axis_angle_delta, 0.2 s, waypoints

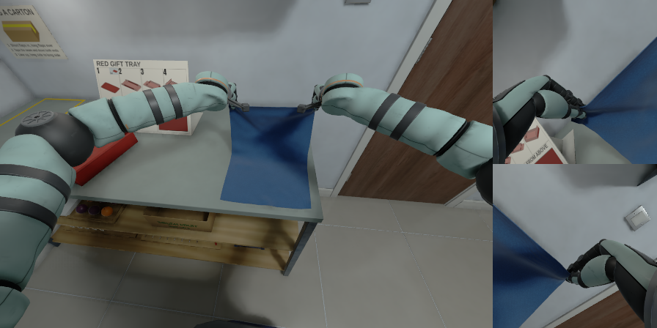R 748 -123 986, 40 0 -92, 92 0 40, 0, tips 11 38 104, 18 40 105, 4 39 104. L 740 142 986, 40 0 -91, -91 -1 -40, 0, tips 13 -35 106, 20 -42 105, 3 -40 106. Base. Head 8 36. Camera 181 12 1310, 67 11 -73, 13 -99 -3

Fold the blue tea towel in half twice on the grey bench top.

right position: -1.6 -0.4 -0.5; rotation: 0.07 -1.00 -0.01 0.5; thumb: 0.4 1.6 -0.7; index: -0.2 -1.3 -0.6; middle: 0.0 -0.4 -0.2
left position: -1.6 0.0 -0.6; rotation: 0.18 -0.98 0.01 0.8; thumb: 0.1 -2.4 -0.9; index: -0.5 1.5 -0.7; middle: 0.2 0.8 -0.4
base: 0.0 0.0 0.0
